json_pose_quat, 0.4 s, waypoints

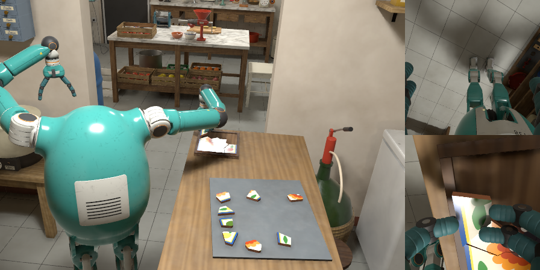R 400 -596 47, 0 0 -100, -45 -89 0, 25, tips 0 -23 130, 12 24 132, -12 14 128. L 420 128 314, 0 0 -100, 0 -100 0, 126, tips 0 75 145, 12 -74 147, -12 -74 147. Base. Camera -1354 58 993, 83 -31 -46, -32 -94 4
{"right": {"position": [0.400, -0.596, 0.047], "rotation": [0.001, -0.973, 0.231, 0.000], "gripper": 0.025, "thumb": [0.000, -0.023, 0.130], "index": [0.012, 0.024, 0.132], "middle": [-0.012, 0.014, 0.128]}, "left": {"position": [0.420, 0.128, 0.314], "rotation": [0.001, -1.000, 0.000, -0.001], "gripper": 0.126, "thumb": [0.000, 0.075, 0.145], "index": [0.012, -0.074, 0.147], "middle": [-0.012, -0.074, 0.147]}, "base": [0.000, 0.000, 0.000]}

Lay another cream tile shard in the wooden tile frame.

{"right": {"position": [0.400, -0.595, 0.036], "rotation": [0.001, -0.970, 0.243, 0.000], "gripper": 0.009, "thumb": [0.000, -0.015, 0.127], "index": [0.012, 0.012, 0.126]}, "left": {"position": [0.421, 0.128, 0.314], "rotation": [0.000, -1.000, 0.000, 0.000]}, "base": [-0.001, 0.000, 0.000]}
